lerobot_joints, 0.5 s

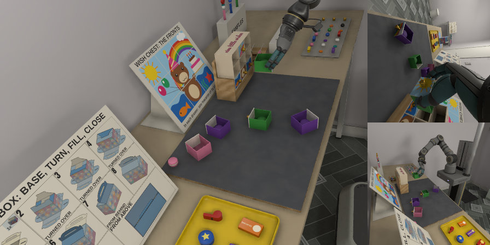R joints 79 46 81 117 -6 28 -108, 496 22 151, 54 -2 -84, 3 100 0, 48, tips 13 6 105, 18 66 105, 3 67 105. Torso joints 528. Base. Camera 311 948 677, 41 -68 -61, -91 -38 -19
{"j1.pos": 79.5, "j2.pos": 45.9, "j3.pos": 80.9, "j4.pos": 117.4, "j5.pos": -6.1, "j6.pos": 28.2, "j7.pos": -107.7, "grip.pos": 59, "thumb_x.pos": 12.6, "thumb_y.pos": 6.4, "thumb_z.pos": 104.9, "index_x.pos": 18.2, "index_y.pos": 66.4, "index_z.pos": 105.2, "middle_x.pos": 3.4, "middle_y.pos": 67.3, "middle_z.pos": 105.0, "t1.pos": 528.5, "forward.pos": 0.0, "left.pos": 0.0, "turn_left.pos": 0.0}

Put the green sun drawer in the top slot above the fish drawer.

{"j1.pos": 68.5, "j2.pos": 43.4, "j3.pos": 74.8, "j4.pos": 108.0, "j5.pos": -5.6, "j6.pos": 26.9, "j7.pos": -101.1, "grip.pos": 41, "thumb_x.pos": 14.6, "thumb_y.pos": 16.4, "thumb_z.pos": 103.9, "index_x.pos": 17.9, "index_y.pos": 59.9, "index_z.pos": 104.5, "middle_x.pos": 3.4, "middle_y.pos": 63.8, "middle_z.pos": 104.3, "t1.pos": 528.5, "forward.pos": 0.0, "left.pos": 0.0, "turn_left.pos": 0.0}
